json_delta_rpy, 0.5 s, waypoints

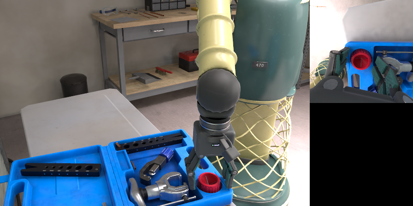R 903 -113 57, -5 -1 -100, 33 -94 0, 73. Camera 1447 -67 518, -85 -28 -44, -30 95 -2

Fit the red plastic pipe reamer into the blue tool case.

{"arm": {"position": {"x": -0.9, "y": -0.3, "z": 62.7}, "rotation": {"roll": -0.5, "pitch": 0.3, "yaw": 0.0}, "grip": 1.00}}
